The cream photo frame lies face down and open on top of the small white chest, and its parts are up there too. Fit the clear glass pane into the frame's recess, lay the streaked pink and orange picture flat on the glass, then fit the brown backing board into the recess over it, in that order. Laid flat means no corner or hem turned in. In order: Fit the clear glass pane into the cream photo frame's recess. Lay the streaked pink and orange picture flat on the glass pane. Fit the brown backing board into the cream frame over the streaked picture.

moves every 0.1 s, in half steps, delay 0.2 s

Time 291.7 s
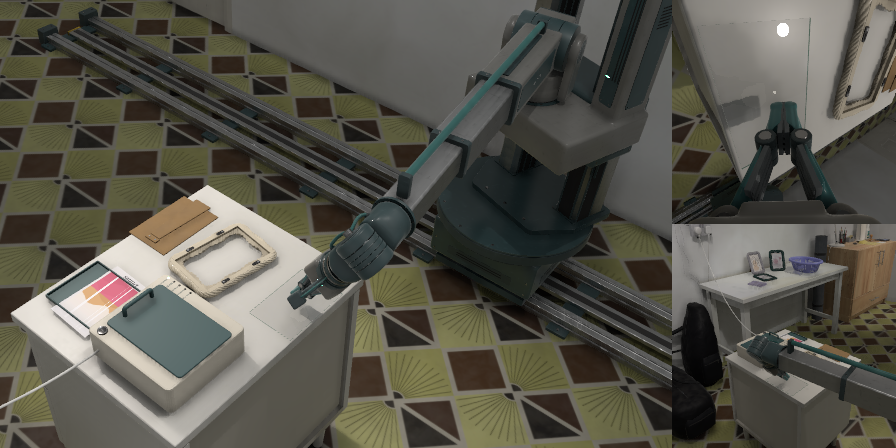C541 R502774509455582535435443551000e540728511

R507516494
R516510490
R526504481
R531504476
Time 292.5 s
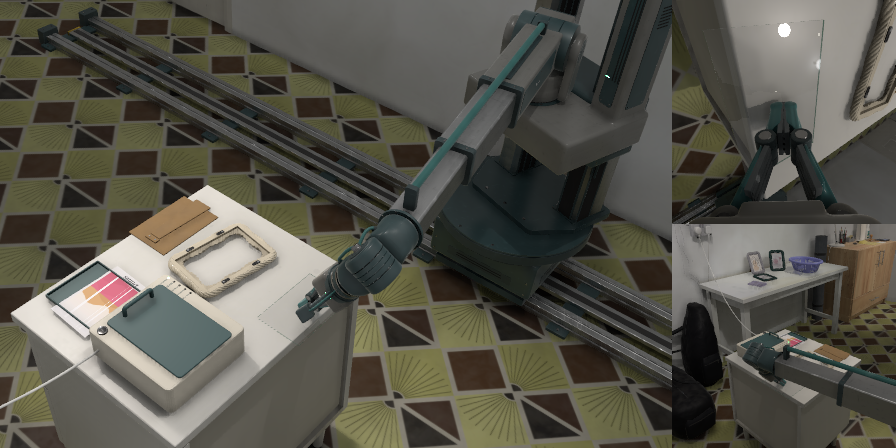C541 R507777505455582535436442551000e545731507

R529476476510502514508
R543484467521502526510
R554498458527500533500
R556504453529500536509
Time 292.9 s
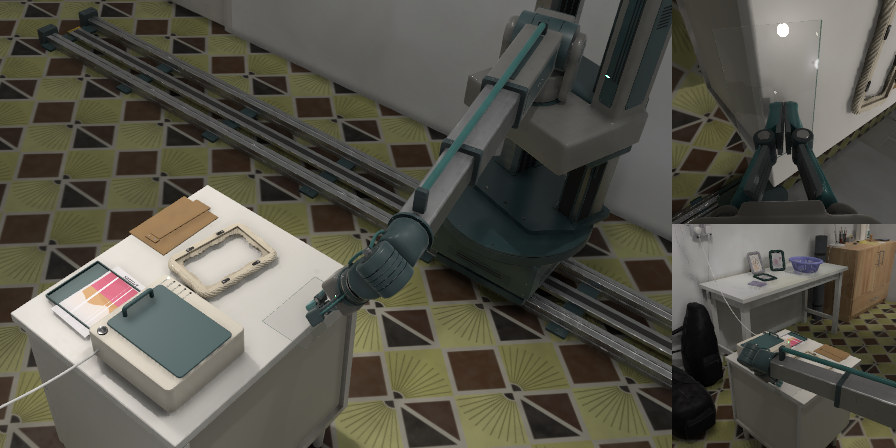C541 R512774502451579538438438549006e552730501

R554508458530500538500
R546510462530500538505
R535514473530500538500
R522514482530500538504
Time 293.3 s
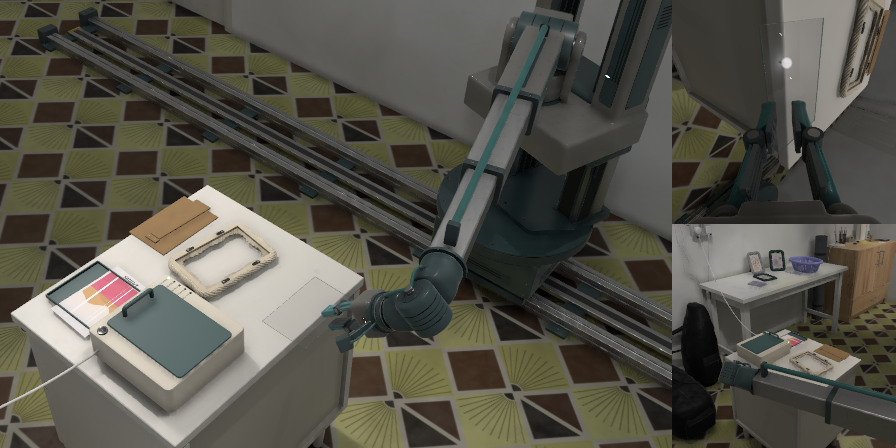C541 R521775494437560550453420537017e567741488

R509518494530500540500
R502518500530500540504
R497520503532500539500
R495518503530500538503
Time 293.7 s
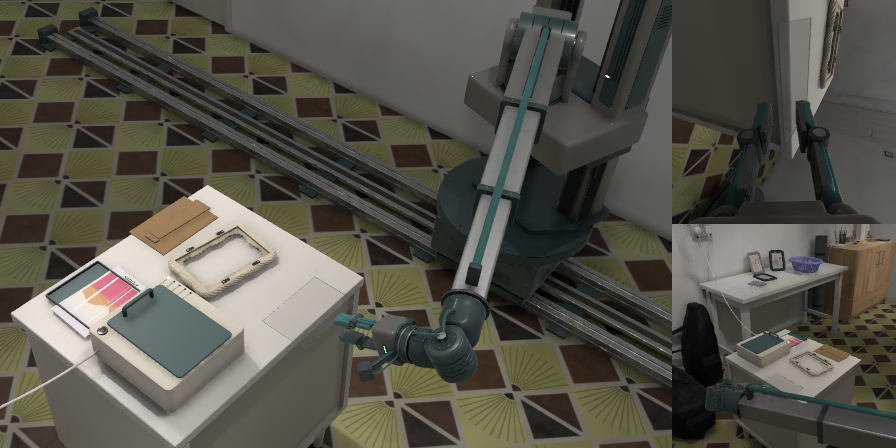C541 R524777492426535558473406522024e574757482

R495516503527500535500
R495514503524500529500
R497510503517500519500
R499506502509500510500
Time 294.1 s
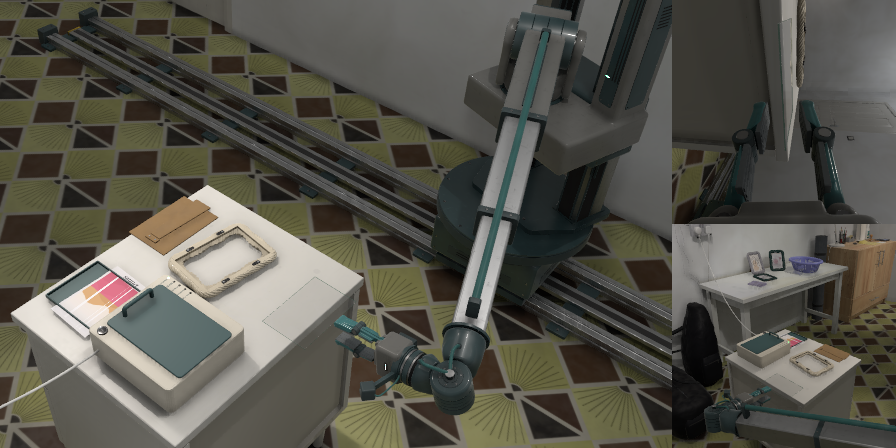C541 R523780492422509562493400506030e575772481

hold
hold
hold
hold
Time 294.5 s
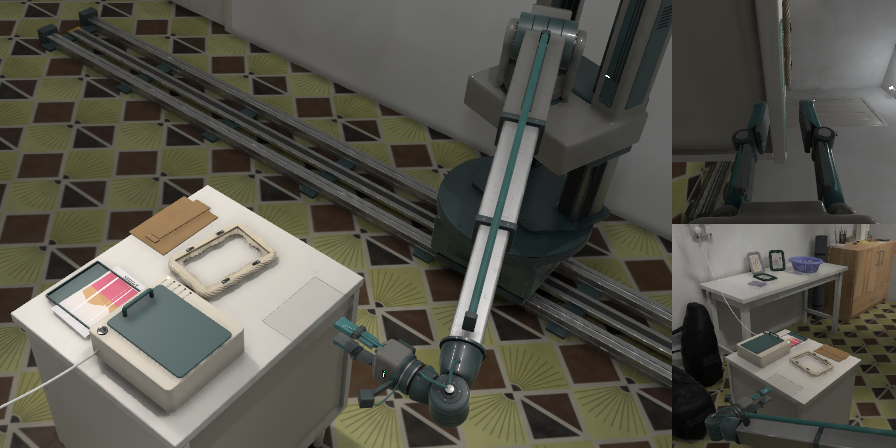C541 R523781493421500562500400500030e575776481

R493500506500500500503
R484500512500500500493
R474498521
R469498524500500500487
R469498526
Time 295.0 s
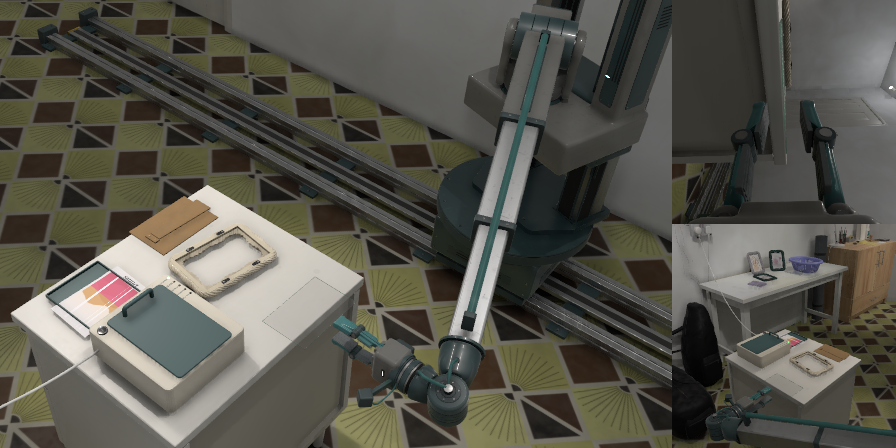C541 R522781494421500562500400500032e573776482

R475500523
R483500514
hold
hold
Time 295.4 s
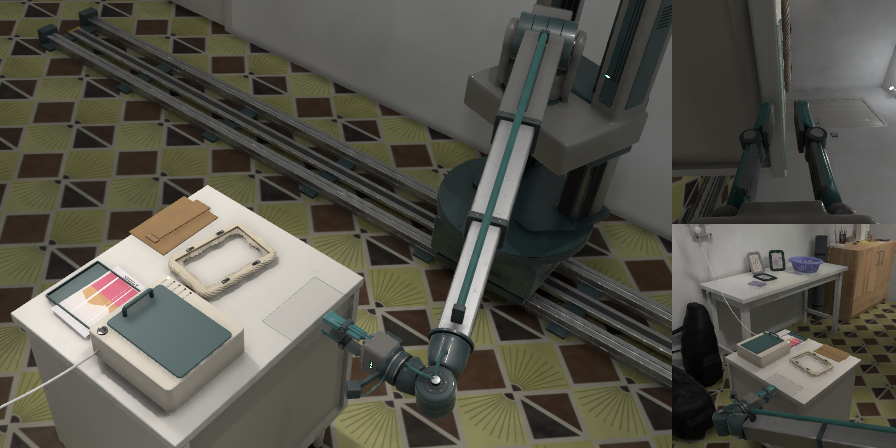C541 R517781498421500562500400500020e569775486

R500500500500500500480
hold
hold
hold
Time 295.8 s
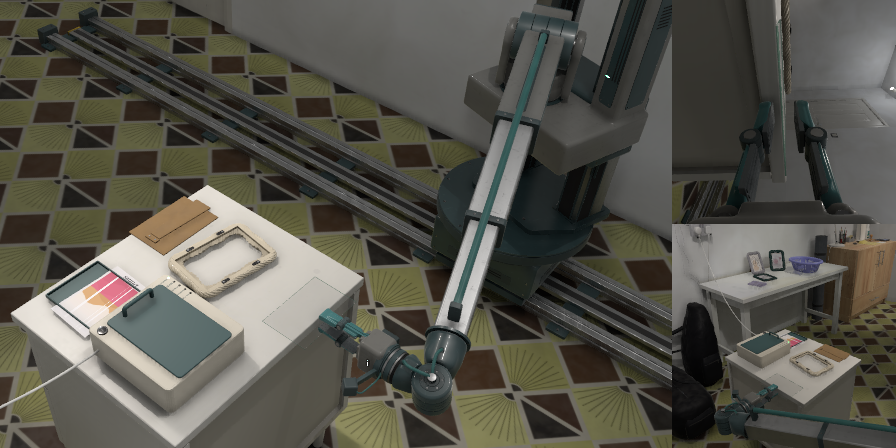C541 R516781498421500562500400500020e569775486

hold
hold
hold
hold
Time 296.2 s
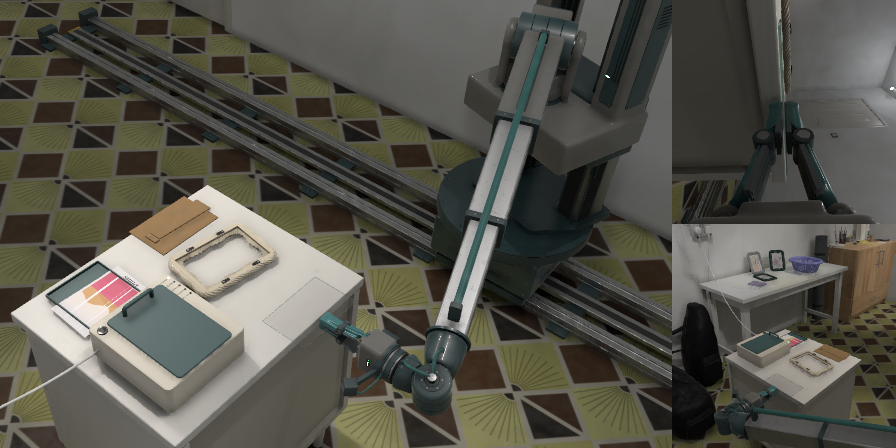C541 R516781498421500562500400500001e569775486

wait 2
R500486500
R500472500
R500450500
R500436500
R500434500
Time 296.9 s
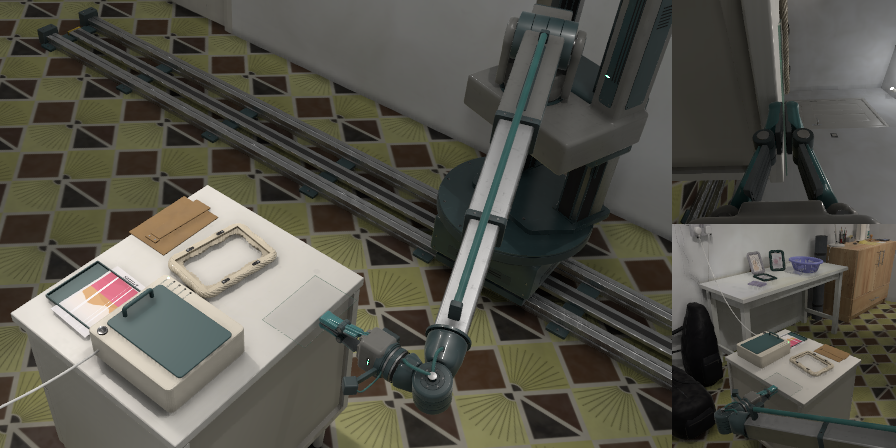C541 R516779498421500562500400500001e569772486

R500446500
R500468500
hold
R500494500
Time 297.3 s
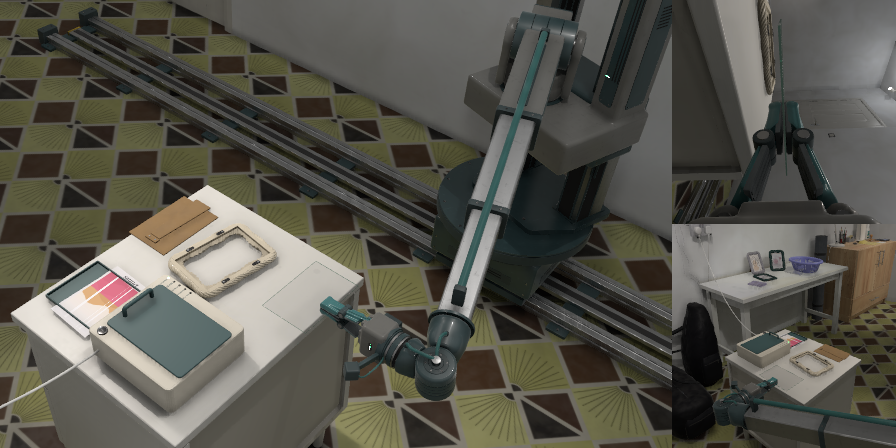C541 R516769498421501562500400500001e569764486

hold
hold
hold
R486496510497500497500
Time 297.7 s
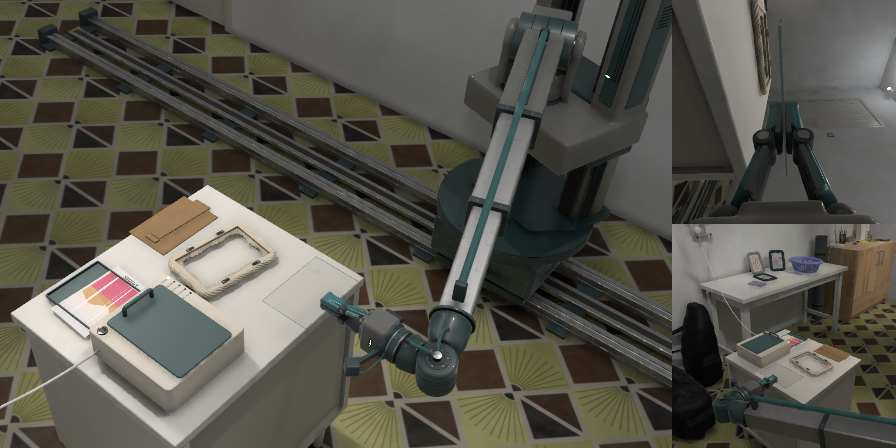C541 R516767498421500562500400500001e569763486

R470490520492502492500
R441480537481504482500
R418472553473506476500
R400466564470508470500
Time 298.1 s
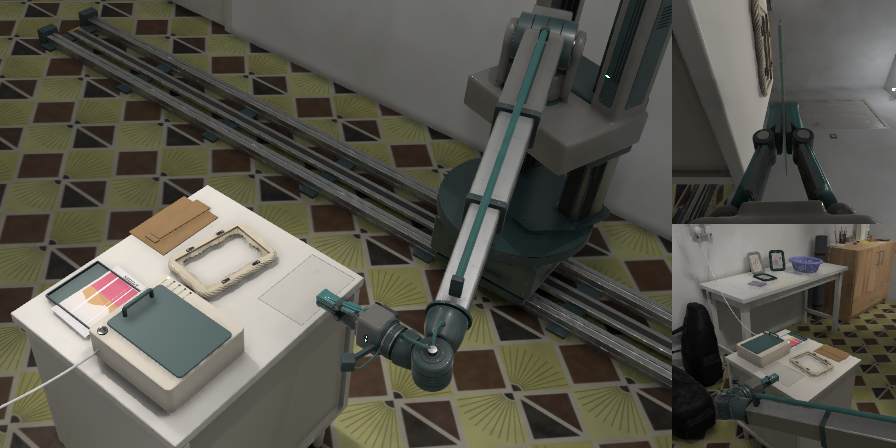C541 R512766501422506562495400505001e565759489

R392464572468508469500
R388464573468508469500
R389464575468508471500
R389466575468508471500
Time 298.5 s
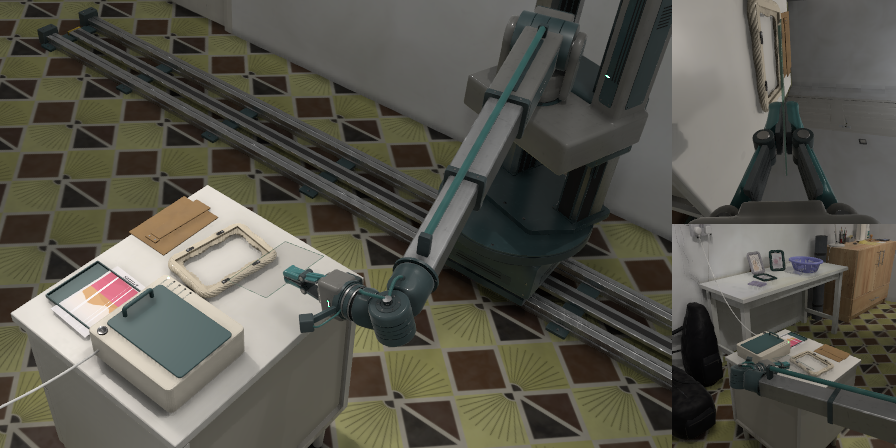C541 R494760512428531563479405523001e546741499

R391470574470508470500
R398482572471506472500
R410500563476506477500
R441518543484504485500
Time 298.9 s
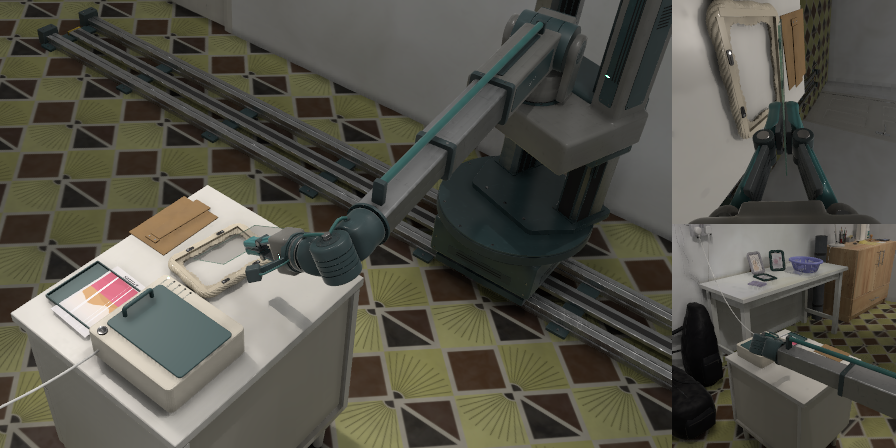C541 R476756525439554558465416540001e525726512

R468532522492502492500
R489528507
hold
hold
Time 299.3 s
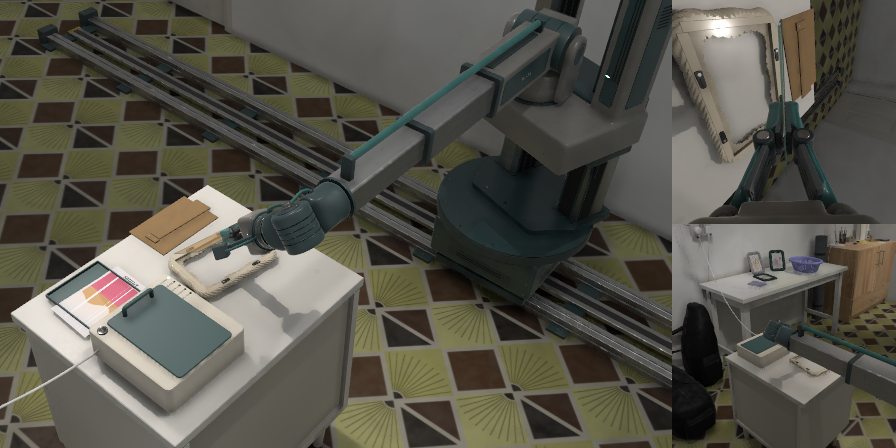C541 R468759530444562555460421547001e515725519

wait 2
R500504500
R500510500
R500514500500500502500
R500514502
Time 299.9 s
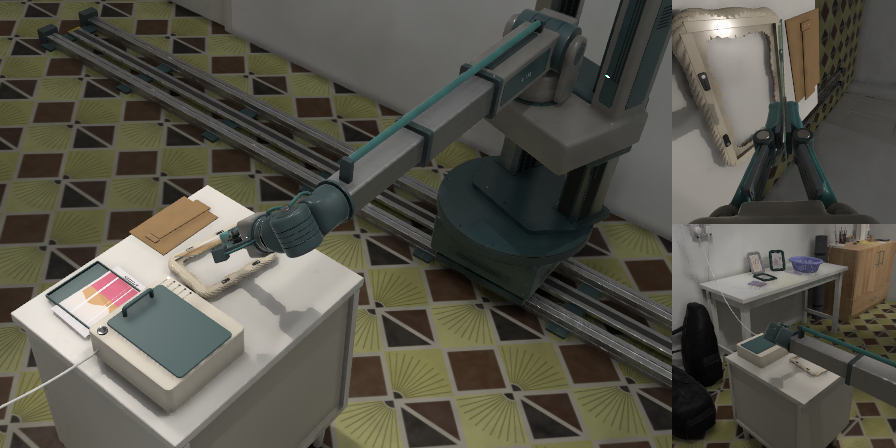C541 R468760530444562555460422547001e515726519

R503508503
R505504505
R506502507
R505502505
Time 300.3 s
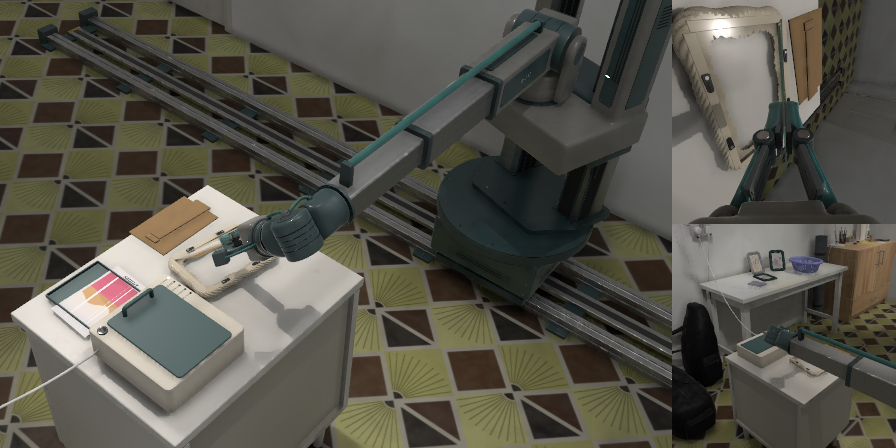C541 R468762530443561555460421547001e516728519

R501504504503500495500
R496506501506500492500
R492506502
R493504504503500497514
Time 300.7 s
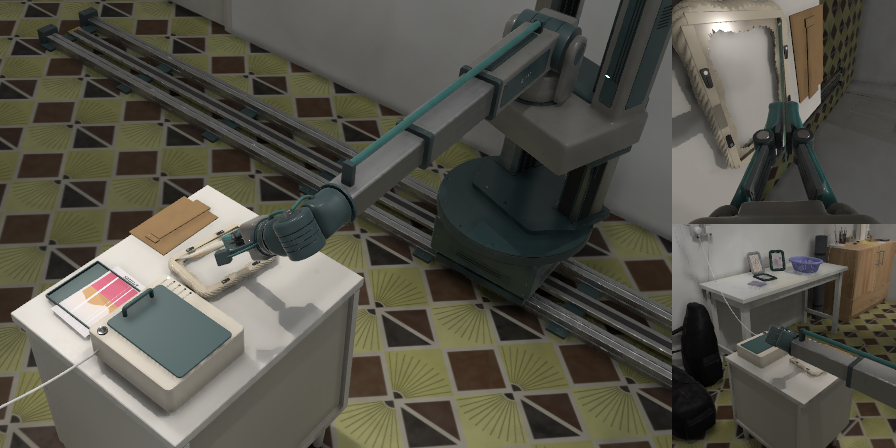C541 R469763531444562555459421546001e516728519

R495502503502500500506
hold
hold
hold
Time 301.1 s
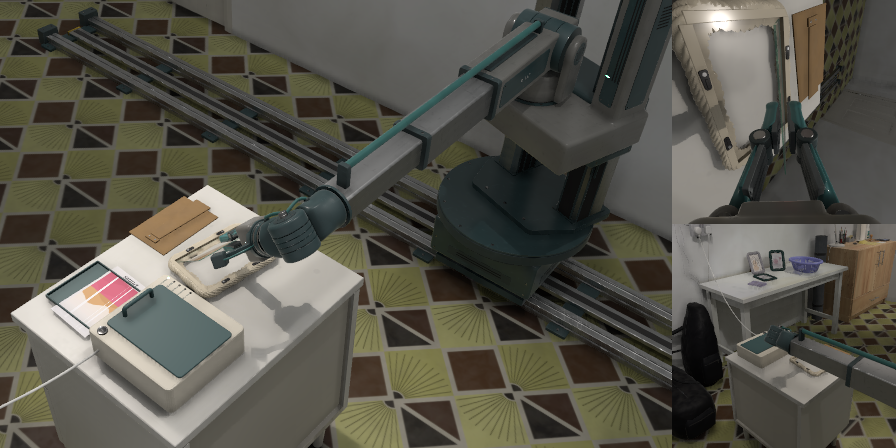C541 R468764531445562557458421545018e514729519

hold
R500502500498500499511
R502508500492500492500
R503516497481500482516
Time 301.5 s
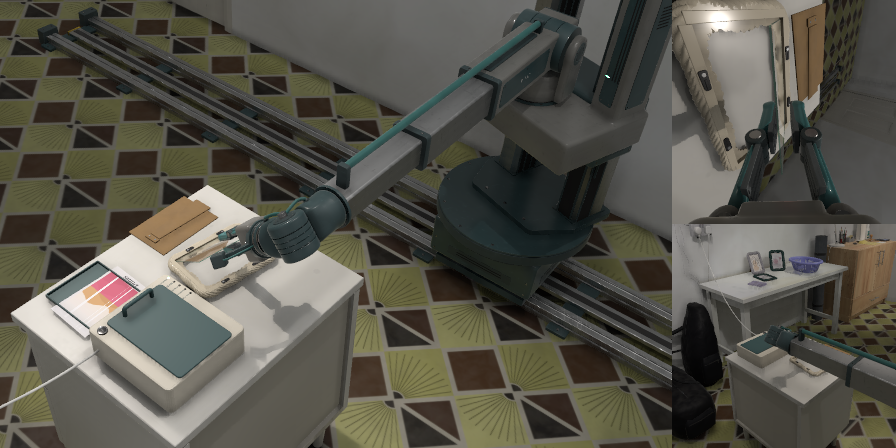C541 R468764531445561557458421545012e514729519

R505526495473500474500
R507532494468500471500
R512530489473500474500
R517524484478500479500
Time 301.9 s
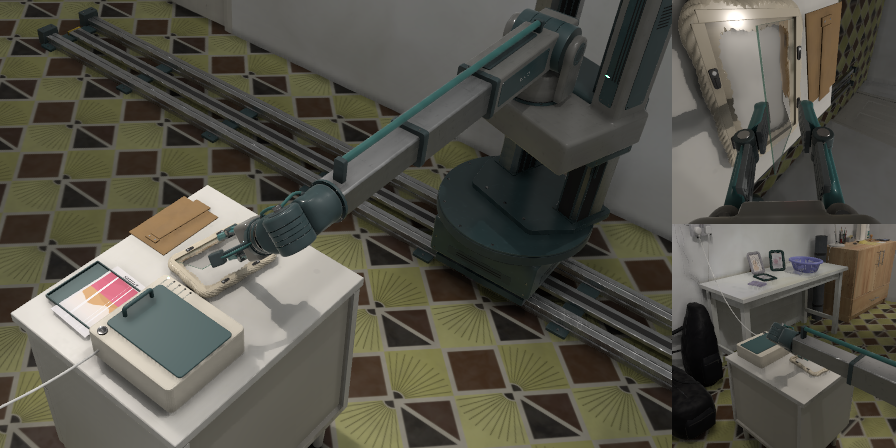C541 R469767531452572550450431552028e511726523

R518514481
R518506481
R518502481498500499500
R517500484
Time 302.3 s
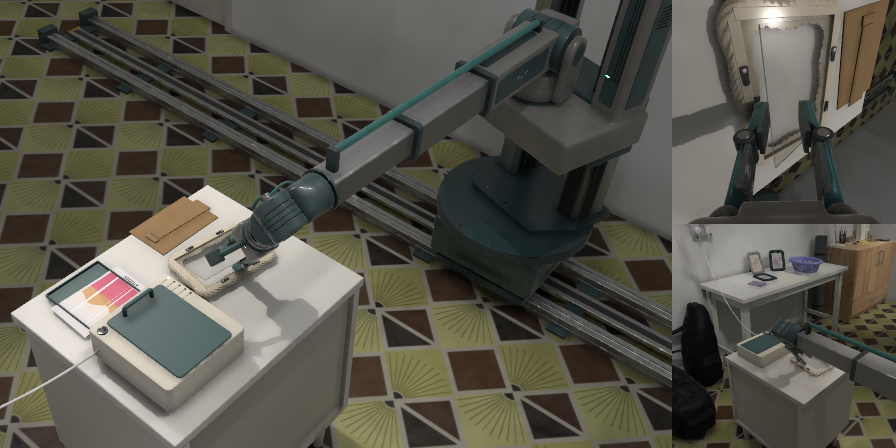C541 R471770529461582541443443560028e509724524

hold
R505500495
hold
hold
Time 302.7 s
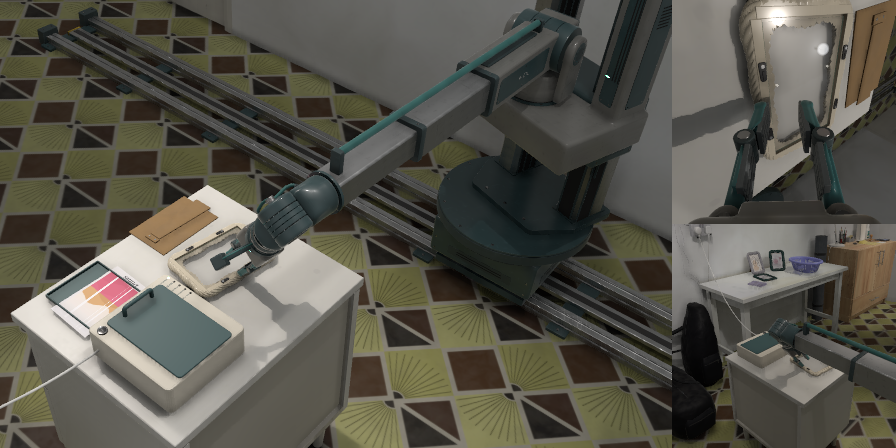C541 R473770526461583540443444560028e511724523

R500484500
R498466500500498500500
R488456501500486500500
R473460500500472500500
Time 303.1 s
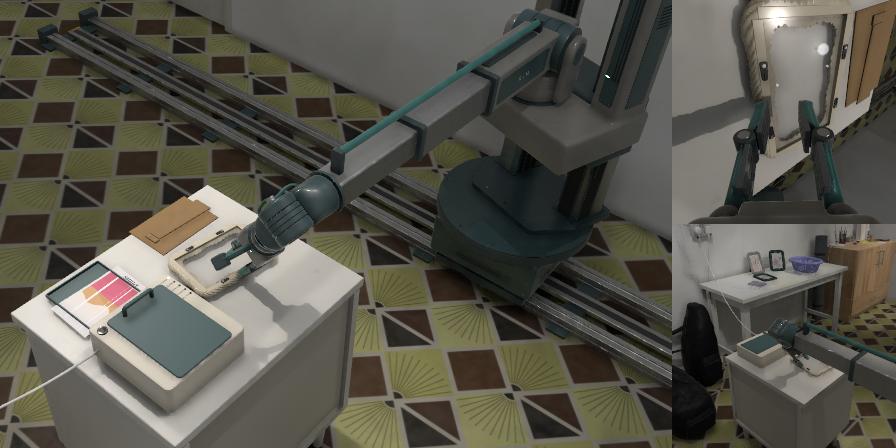C541 R473768526461583540443444560028e511722523

R461472501500460500500
R457484500500454500500
R455494501500450500500
R453496501500450500500
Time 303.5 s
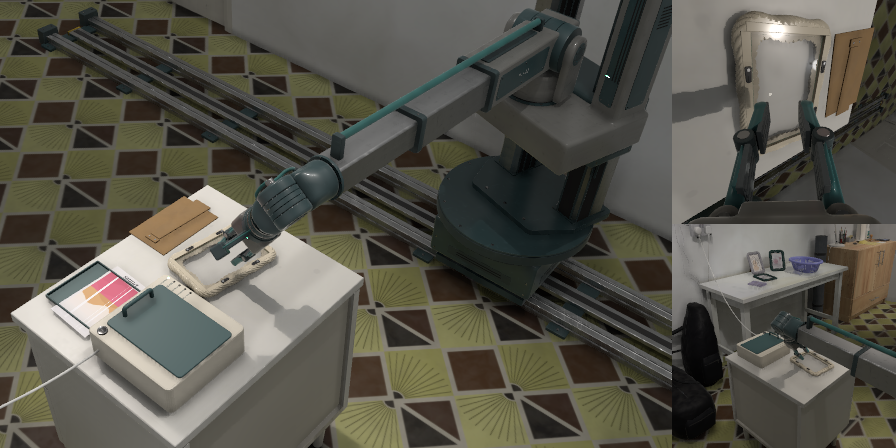C541 R468763526454583532432444548028e510717527

R453496501500450500500
R452496499500450500500
R453498501500450500500
R451498502500450500500
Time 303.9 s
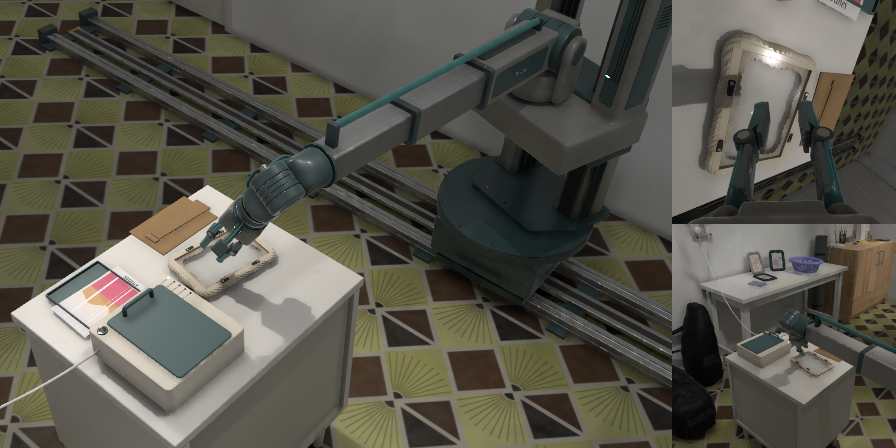C541 R460762526447583518421445526028e507717534

R453498501500450500500
R453498501500450500500
R453498501498450500500
R455496501498450499500
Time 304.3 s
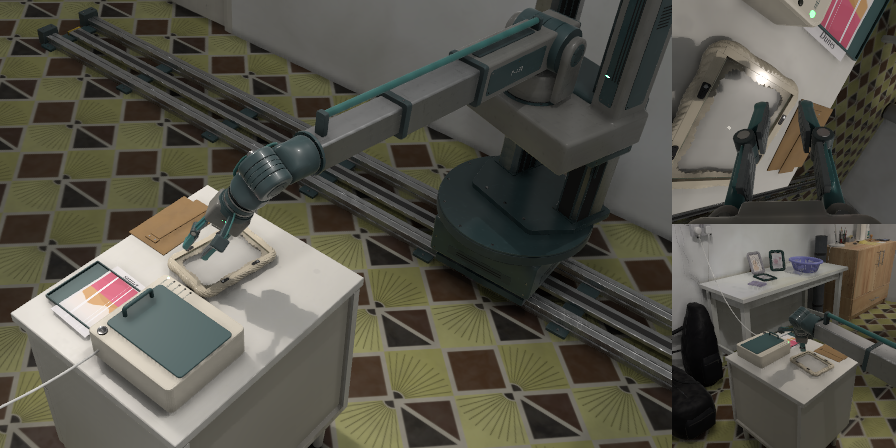C541 R452762526445583502417445502028e501716543

R455496501500450498500
R454498499500450500504
R453498501500450500500
R455498501498450500500
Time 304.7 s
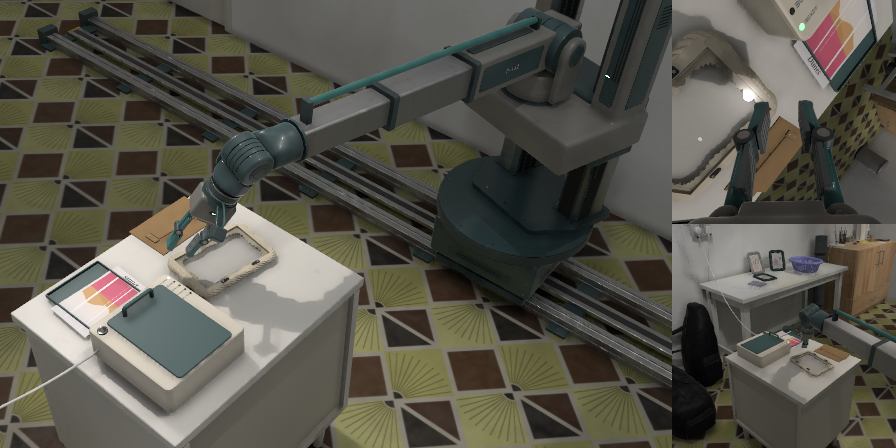C541 R445762526447584486419446478029e493716551

R455496503500450500500
R455496501500450500500
R453498501500450500500
R452502497498450500500
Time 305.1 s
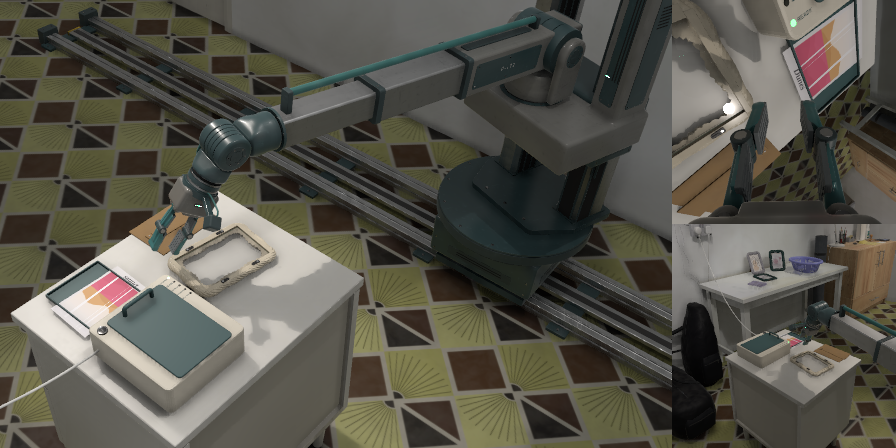C541 R437761527454584472428446456032e483715558

R450512488500454500503
R447524476500462500500
R454532470500476500497
R464534470
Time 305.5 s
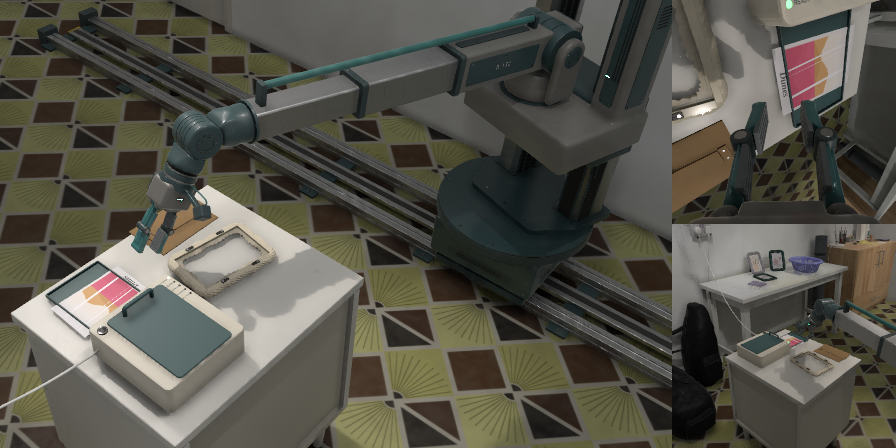C541 R429763525463584460443446439035e470717562

R480524478
hold
R497502497
hold
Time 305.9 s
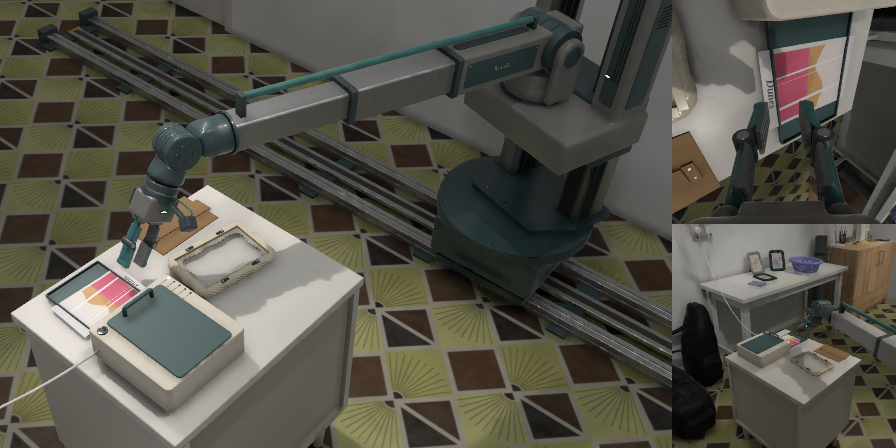C541 R424767521465584458446446436029e465721559

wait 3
R500510500
R500520500
R500532498498500500500
R500538498
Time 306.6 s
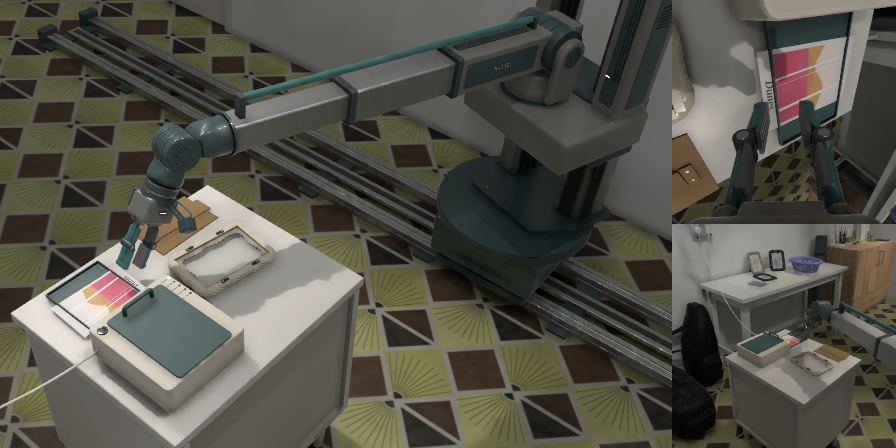C541 R424768521465584458446445436029e464722559

R500538498
R498532499
R495520495
R492510494
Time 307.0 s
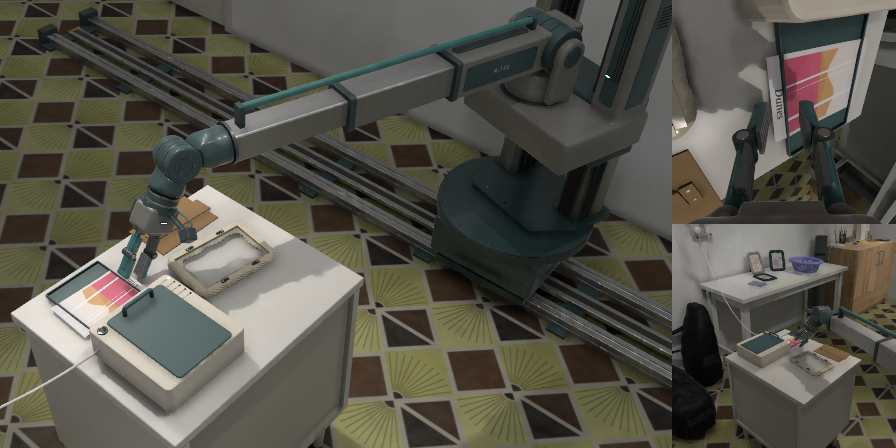C541 R424774521465583458446445437029e464727559

R491504490
R491504490499498502500
R494502491493498506500
R497500497486500512500
